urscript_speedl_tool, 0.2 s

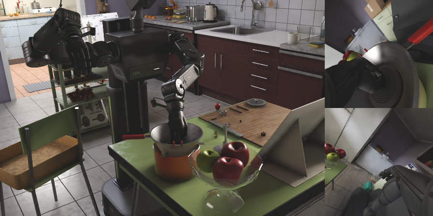R -251 266 1012, 10 97 -24, 39 -26 -88, 81, tips 13 -10 103, 18 89 104, 3 89 105, -11 90 102, -24 88 86. L 22 565 1082, 2 100 -4, -7 4 100, 5, tips 13 -30 104, 19 -43 105, 6 -53 105, -9 -36 47, -18 -35 43. Camera 671, -2 37 93, 100 4 0

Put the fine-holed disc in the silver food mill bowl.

speedl(in_tool([0.000, 0.000, 0.000, 0.00, 0.00, 0.00]), a=5) # right
rq_move(0) # right
set_thumb([0.000, 0.000, 0.000]) # right
set_index([0.000, 0.000, 0.000]) # right
set_middle([0.000, 0.000, 0.000]) # right
set_ring([0.000, 0.000, 0.000]) # right
set_little([0.000, 0.000, 0.000]) # right
speedl(in_tool([-0.001, 0.001, 0.047, 0.00, 0.00, 0.00]), a=5) # left
rq_move(255) # left
set_thumb([0.000, 0.000, 0.000]) # left
set_index([0.004, -0.007, 0.001]) # left
set_middle([0.000, 0.000, 0.000]) # left
set_ring([0.000, 0.000, 0.000]) # left
set_little([0.000, 0.000, 0.000]) # left
